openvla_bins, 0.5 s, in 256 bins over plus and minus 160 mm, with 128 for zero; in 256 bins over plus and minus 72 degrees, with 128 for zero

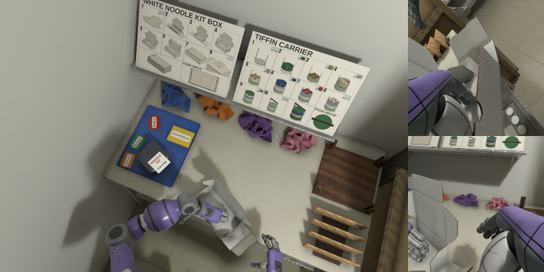R 220 458 1314, -40 -3 92, 42 -90 15, 96, tips 15 -14 123, 21 108 124, 4 107 125, -13 108 121. L 43 361 1494, 12 19 97, -91 -37 19, 93, tips 10 7 124, 18 -100 126, 4 -102 126, -12 -104 121. Base. Camera 2332, -1 -39 -92

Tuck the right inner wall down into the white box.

128 128 128 128 128 128 255 128 128 128 128 128 128 128 128 128 128 128 128 128 134 130 128 125 121 254 128 128 128 128 128 128 128 127 128 128 128 128 128 128 128
